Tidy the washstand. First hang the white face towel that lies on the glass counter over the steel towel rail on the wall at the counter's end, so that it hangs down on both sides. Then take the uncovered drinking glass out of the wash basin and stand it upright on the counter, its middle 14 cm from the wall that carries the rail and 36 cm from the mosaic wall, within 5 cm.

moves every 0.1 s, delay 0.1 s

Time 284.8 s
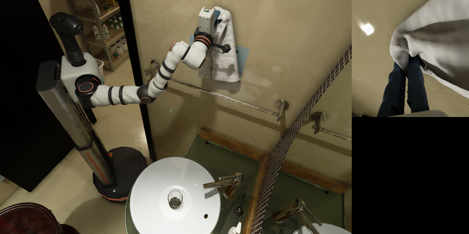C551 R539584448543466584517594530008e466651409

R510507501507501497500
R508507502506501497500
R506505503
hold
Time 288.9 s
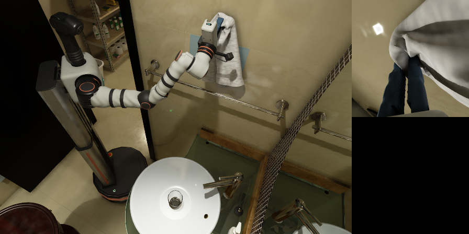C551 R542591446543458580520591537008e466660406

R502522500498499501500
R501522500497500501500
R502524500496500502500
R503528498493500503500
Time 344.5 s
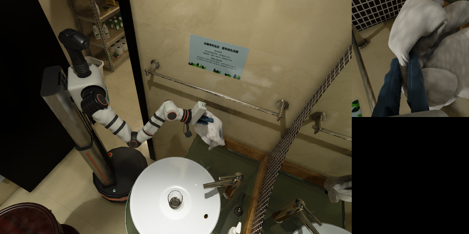C551 R542694403591542504458591499014e443717394

R498477501e499479497
R498479501e499480497
R499479501e499480497
R499479501e499480497
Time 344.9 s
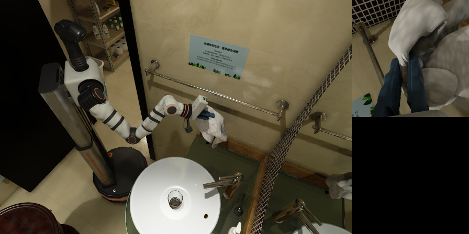C551 R542685403591542504458591499014e443708394

R498482501e497481497
R498488501e496486497
R499494501e497493497
R499498501
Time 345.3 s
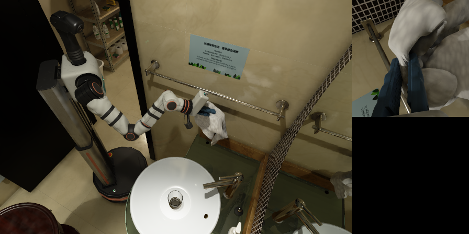C551 R542680403591542504458591499014e442701394

hold
hold
hold
hold
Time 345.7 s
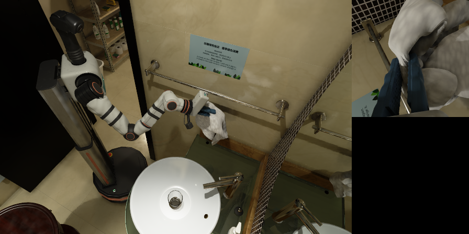C551 R542680403591542504458591499014e442702394

hold
hold
hold
hold
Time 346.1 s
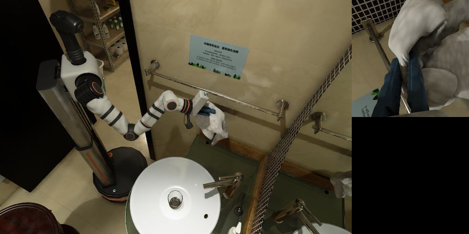C551 R542680403591542504458591499014e442702394

hold
hold
hold
hold
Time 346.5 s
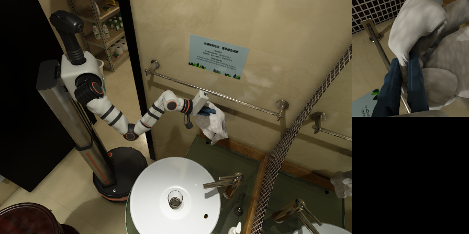C551 R542680403591542504458591499014e442702394

hold
hold
hold
hold
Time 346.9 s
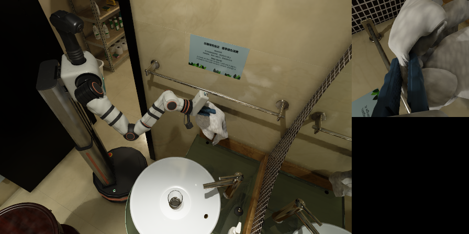C551 R542680403591542504458591499014e442702394

hold
hold
hold
hold
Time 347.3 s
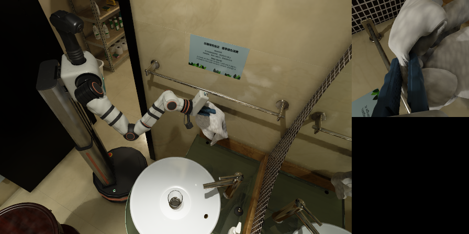C551 R542680403591542504458591499014e442702394

hold
hold
hold
hold
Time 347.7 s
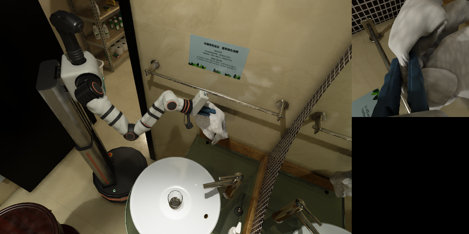C551 R542680403591542504458591499014e442702394

hold
hold
hold
hold
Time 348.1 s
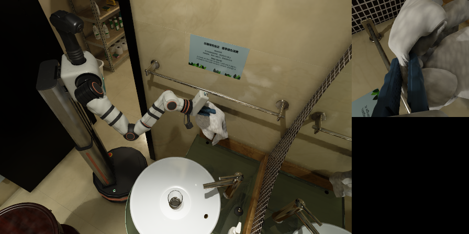C551 R542680403591542504458591499014e442702394

hold
hold
hold
hold
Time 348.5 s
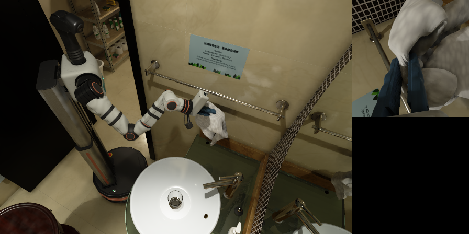C551 R542680403591542504458591499014e442702394

hold
hold
hold
hold
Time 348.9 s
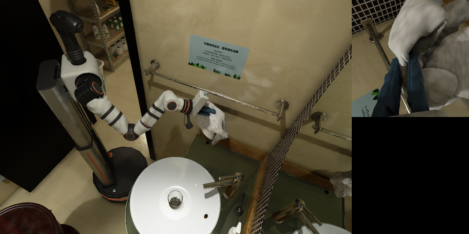C551 R542680403591542504458591499014e442702394

hold
hold
hold
hold
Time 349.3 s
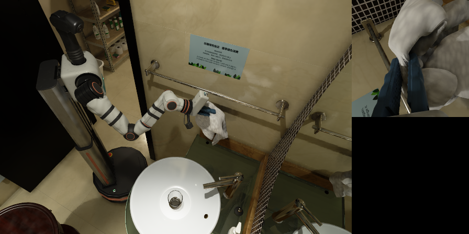C551 R542680403591542504458591499014e442702394

hold
hold
hold
hold
hold
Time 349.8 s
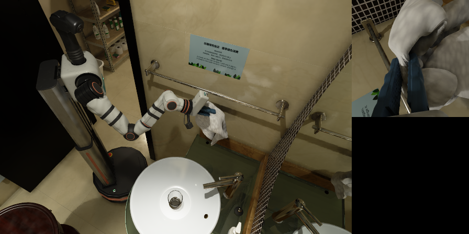C551 R542680403591542504458591499014e442702394

hold
hold
hold
hold
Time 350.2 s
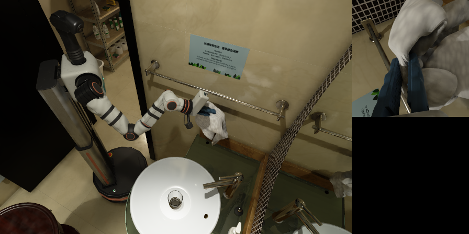C551 R542680403591542504458591499014e442702394

hold
hold
hold
hold
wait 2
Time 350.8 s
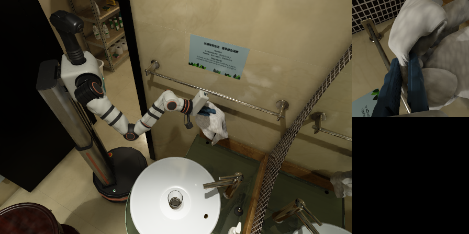C551 R542680403591542504458591499014e442702394

hold
hold
hold
hold
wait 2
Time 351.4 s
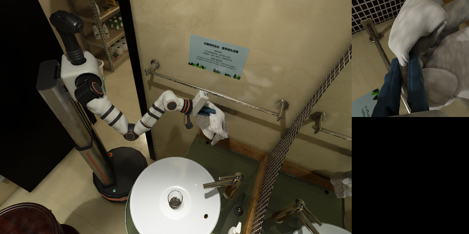C551 R542680403591542504458591499014e442702394

hold
hold
hold
hold
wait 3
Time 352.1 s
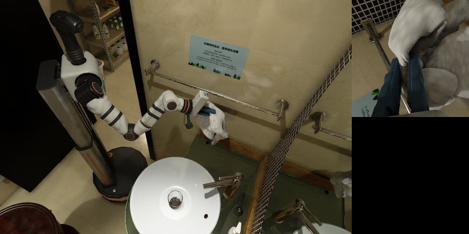C551 R542680403591542504458591499014e442702394

hold
hold
hold
hold
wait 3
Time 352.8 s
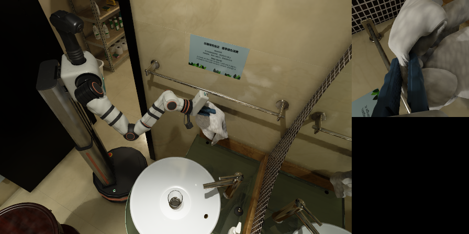C551 R542680403591542504458591499014e442702394

hold
hold
hold
hold
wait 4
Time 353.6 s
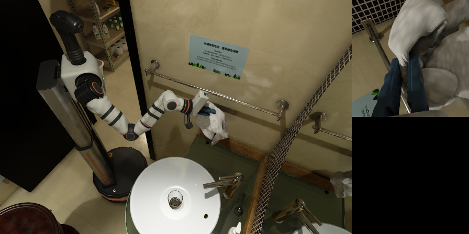C551 R542680403591542504458591499014e442702394

hold
hold
hold
hold
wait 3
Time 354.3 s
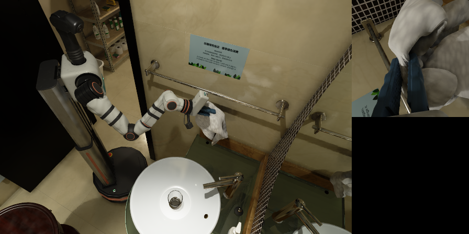C551 R542680403591542504458591499014e442702394

hold
hold
hold
hold
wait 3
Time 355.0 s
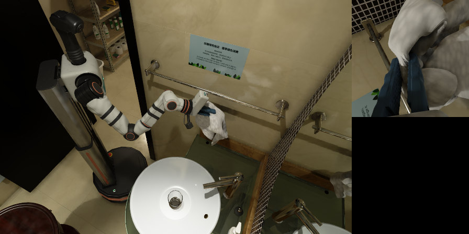C551 R542680403591542504458591499014e442702394

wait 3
R500499500
R506503498499501499500
R514507495499503499500
R520510491500504499500
R523512489500505498500
